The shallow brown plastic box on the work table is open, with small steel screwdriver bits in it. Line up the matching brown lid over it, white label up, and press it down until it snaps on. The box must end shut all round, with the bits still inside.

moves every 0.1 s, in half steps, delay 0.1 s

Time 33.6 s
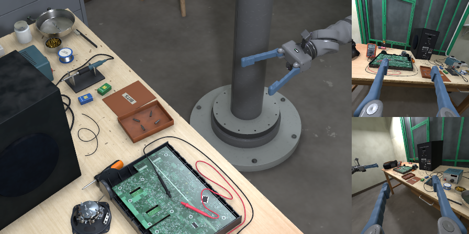C548 R458803705494507400400499506124e516809834 L548808563413507451451498587124e667805651

hold
Le510484490
Le522462474
Le529446464
Le527446463
Le519456470
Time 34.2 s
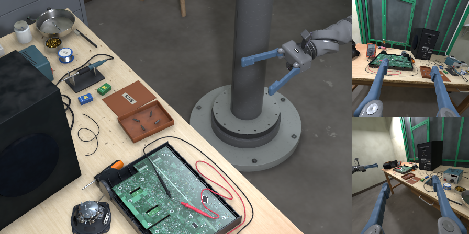C548 R458803705494507400400499506124e516809834 L548808563413507451451498587124e671799647

L497500500
L479502505500498497500e517418428
L459506512502494494500e507370377
L443514518503492490500e486354349
L433520521505490486500e458382356
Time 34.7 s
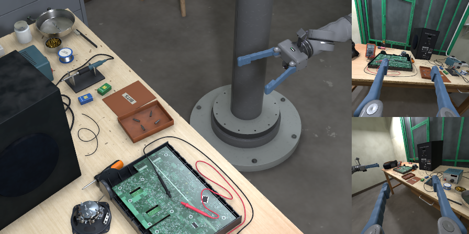C548 R458803705494507400400499506124e516809834 L543808565414509450449499586124e673781630

L433524521505488486500e437416376
L434522519503488485500e433456402
L438520517503488485500e436500434
L438520517503488485500e443544463
L433520521506488485500e443578483
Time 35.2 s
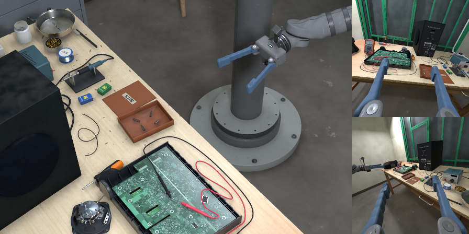C548 R458803705494507400400499506124e516809834 L530812568420517443442501582124e661775612

L420522526506488485500e425602491
L402526533508488481500e399618489
L386530538510488480500
L375532543511488478500
L371534545511488478500
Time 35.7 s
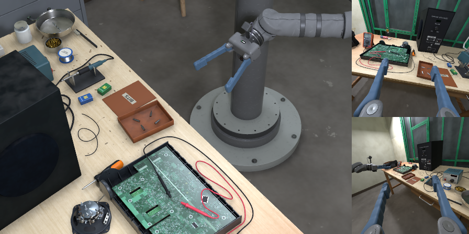C548 R458803705493507400400499506124e516809834 L511817574429530437435504576124e641798610

L371536545512488479500e323602513
L371536545512490479500e320586520
L373538546514490481500e323564523
L374538545514492481500
L374540545517494480500
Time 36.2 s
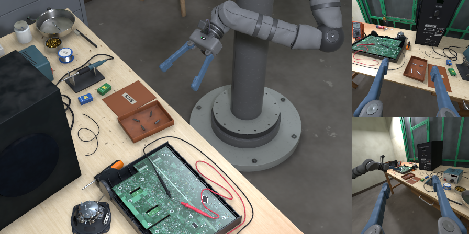C548 R458803705493507400400499506124e516809834 L485825582439545435430507571124e606815613

L375542543518496481500
L377544544518498481500
L378550543520502482500
L380552544523508482500e373484532
L389556541523514485460e391488538
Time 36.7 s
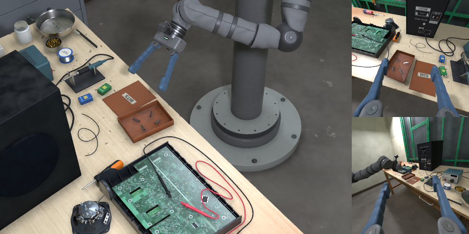C548 R458803705493507400400499506124e516809834 L460835590446560441430507571124e576816619

L405554535524518488460e415500550
L431550527521520491460e441510554
L456540517516518495500e466514544
L476530510512514497460e485514531
L489520505508510499485e495514524
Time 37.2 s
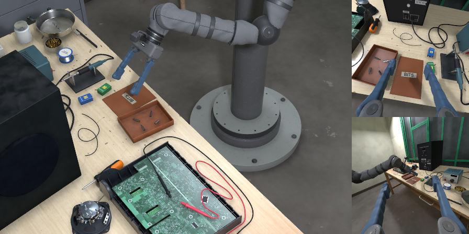C548 R458803705494507400400499506124e516809834 L446844595445571456439502579084e563816628

L496512502e500512517
hold
hold
hold
hold
hold
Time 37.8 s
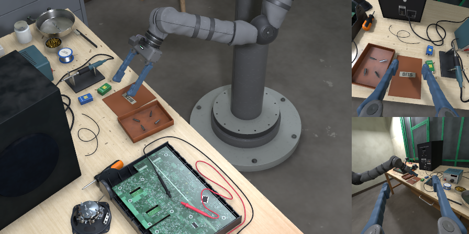C548 R458803705494507400400499506124e516809834 L446845595444572459441500581070e563818630

hold
L500522497e500512520
L500542497e501524540
L500558497e499530556
L501558498e498530558
L501548498e499522546
L500538500
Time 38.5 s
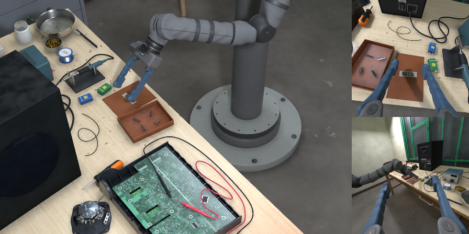C548 R458803705494507400400499506124e516809834 L445854595444572460441500581070e562822639

L500526500
L502520501
L511512508
L527510517
L547510531
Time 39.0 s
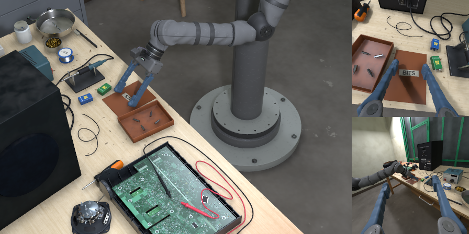C548 R458803705494507400400499506124e516809834 L447857596444572459441500581070e563824641

L560510541
L558510542
L554510539
L541510529
L529508521
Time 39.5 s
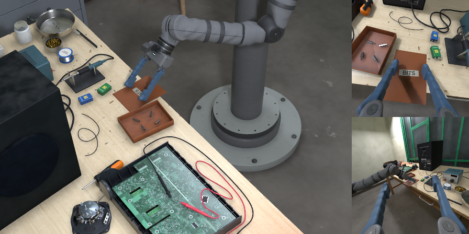C548 R458803705494507400400499506124e516809834 L456857602443571459441500581070e573829644

L518498513
L515486511501502498540
L519482514501502498540e517500487
L529484521501500498540
L542492530501500498540
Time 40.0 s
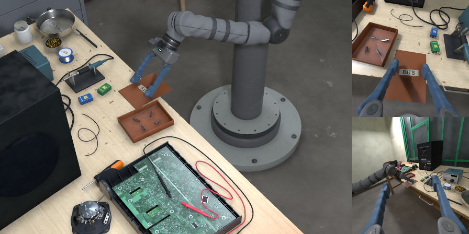C548 R458803705494507400400499506124e516809834 L461855606444572459441500581079e577830644

L550500536501500498540
L548504532501500498520
L536506526
hold
L510502507
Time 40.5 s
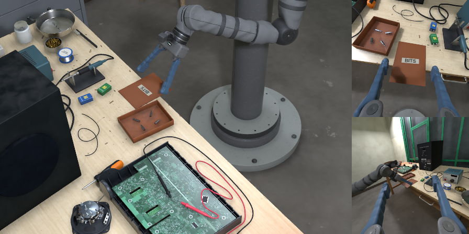C548 R458803705494507400400499506124e516809834 L468855611444573460441500581124e584833646

hold
hold
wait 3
L498508499
L498516499
L498524499
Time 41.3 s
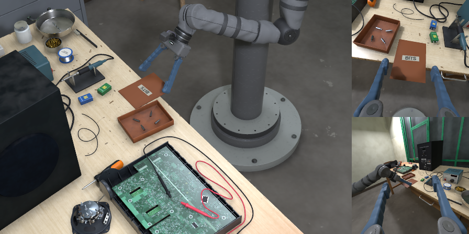C548 R458803705494507400400499506124e516809834 L469856612445573460441500581124e585833646

L500528500
L500524500
L500518500
L500510500
L500506500
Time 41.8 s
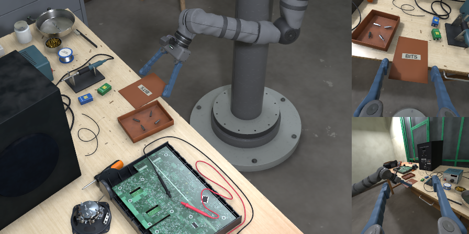C548 R458803705494507400400499506124e516809834 L469860612445573460441500581124e585833648

hold
L500502500500500500469
hold
hold
hold
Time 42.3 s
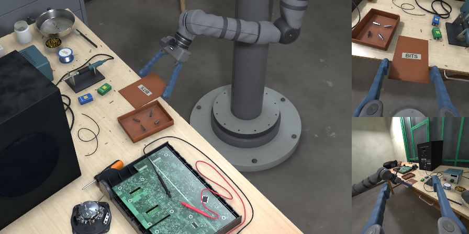C548 R458803705494507400400499506124e516809834 L469861612444573460441500581111e586834648

hold
hold
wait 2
L500482500
L500466500
L500450493e491488471
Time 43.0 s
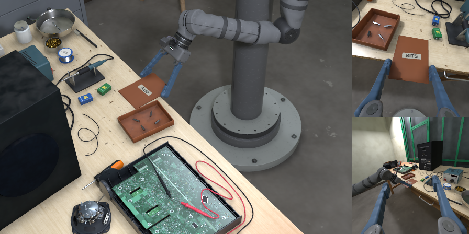C548 R458803705494507400400499506124e516809834 L469860612444573460441500581110e585833647

L501446486
L502452474
L501464468
L502480474
L500490483
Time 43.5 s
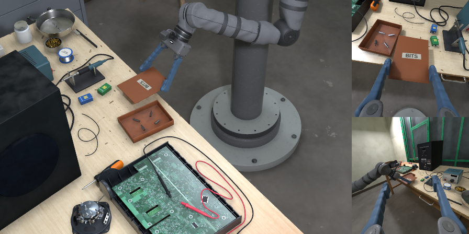C548 R458803705494507400400499506124e516809834 L469851608444573460441500581110e584831641

L501496491
hold
hold
hold
L500498476500502500500
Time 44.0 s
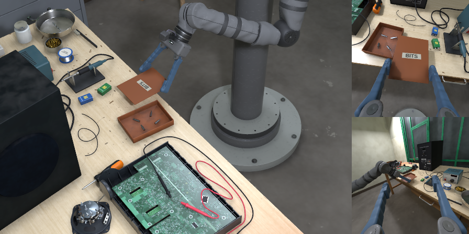C548 R458803705494507400400499506124e516809834 L469850606444573460441500581110e584831641

L502496450500506500500
L504494419500508500500
L504492402500510500500e496490478
L504494389500512500500e470502521
L505498387499512502500e441512561
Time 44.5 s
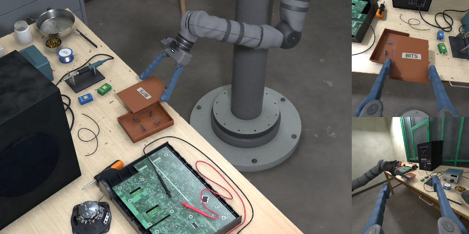C548 R458803705494507400400499506124e516809834 L470849591443573463446500584110e583829637

L505504397499508502500e427510573
L508510414499506502500e427502563
L507514436e443498545
L504516456e459496530
L502520477e474498523
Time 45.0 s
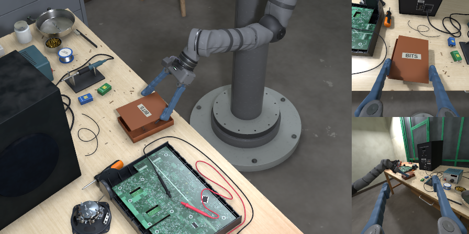C548 R458803705494507400400499506124e516809834 L471850575440573466450499587110e571829647

L500524490e482500522
L500522497e489502519
L500520500e492502514
L501514498e495502511
L500510500
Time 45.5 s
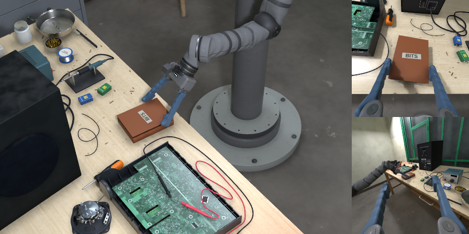C548 R458803705494507400400499506124e516809834 L471854573440573466450500587110e568830651

hold
hold
hold
L500502500501500498514
hold
hold
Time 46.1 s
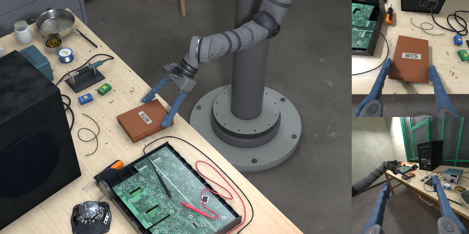C548 R458803705494507400400499506124e516809834 L471855573441573466450500587110e568829651

hold
hold
L500500500
L498496499
L494480498e484494505
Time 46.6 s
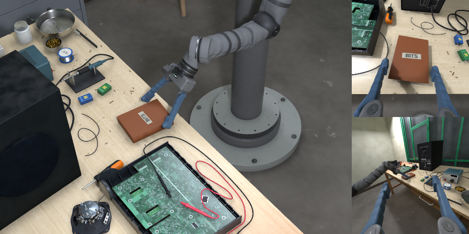C548 R458803705494507400400499506124e516809834 L471855573441573466450500587124e568829651

L487462493e468488507
L477458488499500502500e460482501
L468468482499500502460
L461480479499500502460
L462490477499498502460
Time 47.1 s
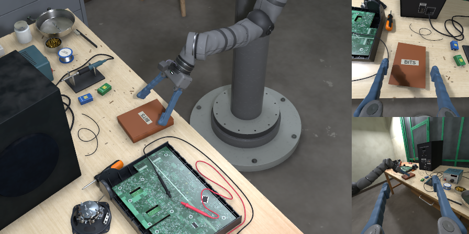C548 R458803705494507400400499506124e516809834 L466849571440573466450500587124e561826650

L468498482
L478506489499500502460
L487512493499500502483
L494518498
L498520499
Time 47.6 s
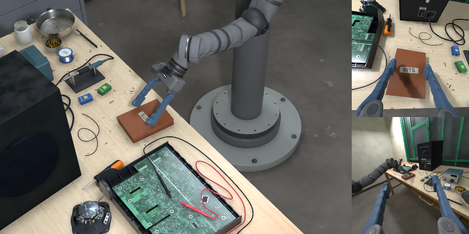C548 R458803705494507400400499506124e516809834 L462850568440572465450500587070e558824649

L502522501
L502522501
L503524502
L503528502501500498500
L503530502
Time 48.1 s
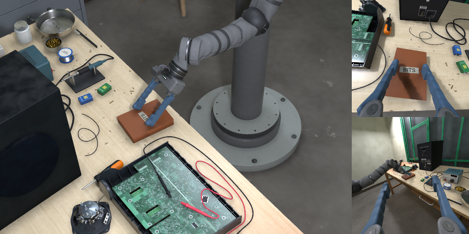C548 R458803706494507400400499506124e516809834 L462852568439571464450500586070e558825650

hold
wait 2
L503510502
L502490501
L505468504
L510442507501500498540e495494494
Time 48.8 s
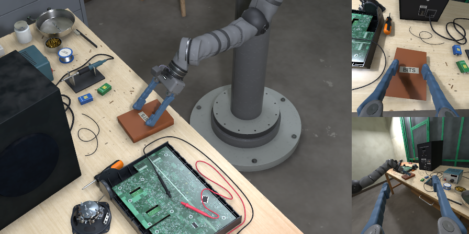C548 R458803705494507400400499506124e516809834 L462851568440572465450500586070e558824649

L525422513501500498540e502500497
L540416524501500498540
L558418532501500498540e522514504
L566426538501500498540e520516517
L563440536501500498528e517514517
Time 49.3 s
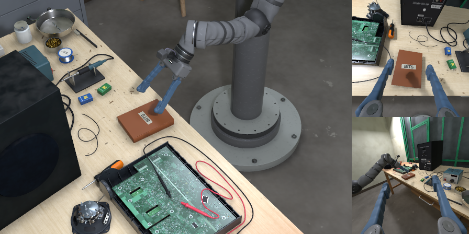C548 R458803705494507400400499506124e516809834 L470835573440572465450500586112e560826650

L552456530
L533474519
L517488510
hold
hold
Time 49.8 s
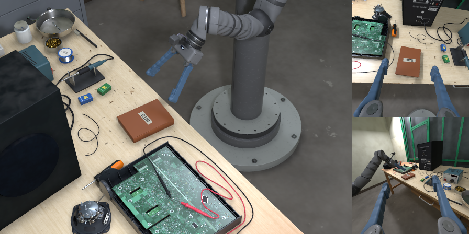C548 R458803705494507400400499506124e516809834 L477829577441573465450500586124e563827652

hold
hold
hold
hold
hold
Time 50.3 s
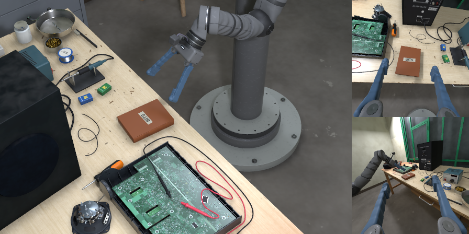C548 R458803705494507400400499506124e516809834 L477829577441573465450500586124e563827651

hold
hold
hold
hold
hold
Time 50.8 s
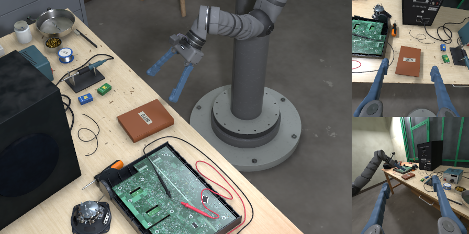C548 R458803705494507400400499506124e516809834 L477829577441573465450500586124e563827651

done
